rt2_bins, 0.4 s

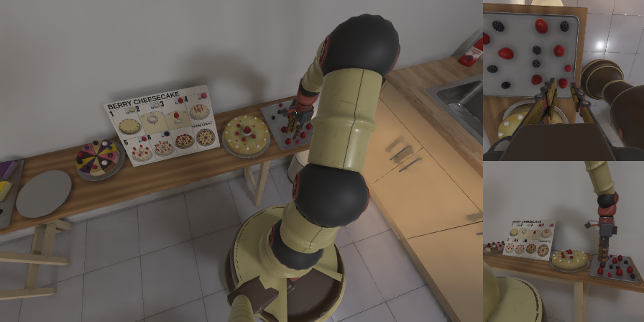R 429 -353 85, 0 1 -100, -99 13 0, 31. Base. Camera 34 154 865, 43 -24 -87, -49 -87 0

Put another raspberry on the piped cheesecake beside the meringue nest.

0 117 110 124 128 127 114 196 128 128 128
